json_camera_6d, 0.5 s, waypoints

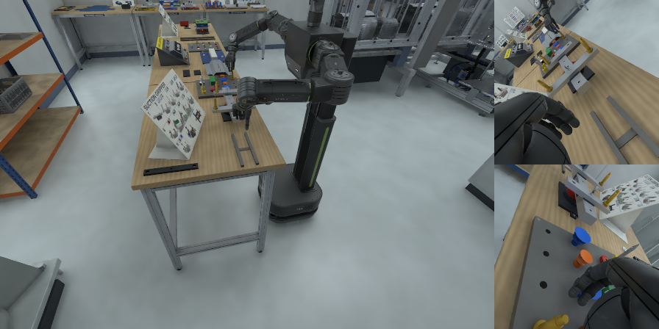R -109 -692 1679, -2 74 67, -28 64 -71, 41, tips 12 13 104, 20 66 105, 5 66 105, -8 33 56, -18 32 50. L -10 -172 935, -2 74 67, 23 66 -72, 64, tips 12 -1 105, 17 -77 105, 4 -77 105, -11 -78 102, -23 -79 90. Base. Camera 1595, 2 -74 -67
{"right": {"position": [-0.109, -0.692, 1.679], "rotation": [0.959, 0.204, -0.199, -0.284, 0.642, -0.712], "gripper": 0.041, "thumb": [0.012, 0.013, 0.104], "index": [0.020, 0.066, 0.105], "middle": [0.005, 0.066, 0.105], "ring": [-0.008, 0.033, 0.056], "little": [-0.018, 0.032, 0.050]}, "left": {"position": [-0.010, -0.172, 0.935], "rotation": [0.973, -0.138, 0.187, 0.231, 0.657, -0.717], "gripper": 0.064, "thumb": [0.012, -0.001, 0.105], "index": [0.017, -0.077, 0.105], "middle": [0.004, -0.077, 0.105], "ring": [-0.011, -0.078, 0.102], "little": [-0.023, -0.079, 0.090]}, "base": [0.000, 0.000, 0.000]}

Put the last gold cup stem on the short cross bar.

{"right": {"position": [-0.109, -0.670, 1.700], "rotation": [0.959, 0.204, -0.198, -0.284, 0.643, -0.711], "gripper": 0.041, "thumb": [0.012, 0.013, 0.104], "index": [0.020, 0.067, 0.105], "middle": [0.005, 0.066, 0.105], "ring": [-0.008, 0.033, 0.056], "little": [-0.017, 0.032, 0.050]}, "left": {"position": [-0.010, -0.172, 0.935], "rotation": [0.973, -0.138, 0.187, 0.231, 0.659, -0.716], "gripper": 0.064, "thumb": [0.013, -0.001, 0.105], "index": [0.017, -0.078, 0.105], "middle": [0.004, -0.077, 0.105], "ring": [-0.011, -0.078, 0.102], "little": [-0.023, -0.079, 0.091]}, "base": [0.000, 0.000, 0.000]}
